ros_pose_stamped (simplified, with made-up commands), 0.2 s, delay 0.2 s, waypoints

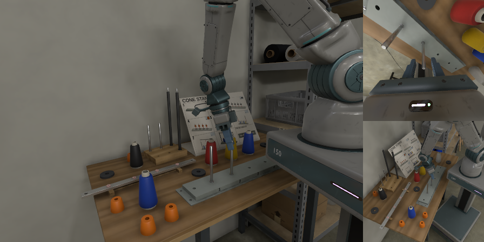R 243 -222 138, -25 12 -96, -44 -90 0, 40. Base. Camera 534 410 392, -18 -96 -23, -98 20 -5
pose: {position: {x: 0.2426, y: -0.2222, z: 0.1382}, orientation: {x: -0.964, y: 0.226, z: 0.135, w: 0.031}}
gripper: {position: 0.0400}
base: {forward: 0.0000, left: 0.0000, turn_left: 0.000}

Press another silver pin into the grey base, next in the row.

pose: {position: {x: 0.2964, y: -0.2667, z: 0.1565}, orientation: {x: -0.975, y: 0.181, z: 0.130, w: 0.026}}
base: {forward: 0.0002, left: 0.0000, turn_left: 0.001}
